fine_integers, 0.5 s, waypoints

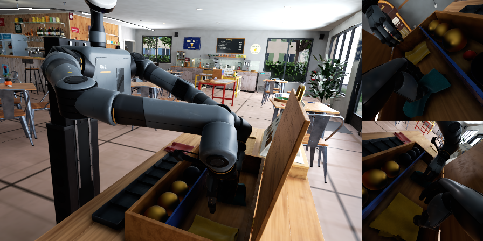R 657 -269 137, 0 0 -100, 5 100 0, 40, tips 17 18 123, 26 75 124, 6 75 124, -15 75 121. L 648 -53 62, 0 0 -100, -6 100 0, 2, tips 17 -40 122, 25 -58 124, 6 -58 124, -13 -53 121. Base. Camera 750 -802 495, -35 90 -26, 93 37 6
65653,-26943,13737,-838,-31405,32,3990,1709,1845,12325,2606,7461,12437,560,7508,12438,-1514,7547,12101,64845,-5256,6152,886,-31401,17,199,1706,-3970,12211,2451,-5805,12396,560,-5832,12418,-1308,-5281,12118,0,0,0

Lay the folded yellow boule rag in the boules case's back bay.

65678,-26961,13714,-839,-31424,27,3981,1719,1827,12324,2598,7470,12434,560,7474,12500,-1548,7522,12098,65028,-4105,5552,892,-31395,15,0,1866,-4972,11781,2354,-5046,12113,560,-5392,12227,-1316,-5271,12118,0,0,8
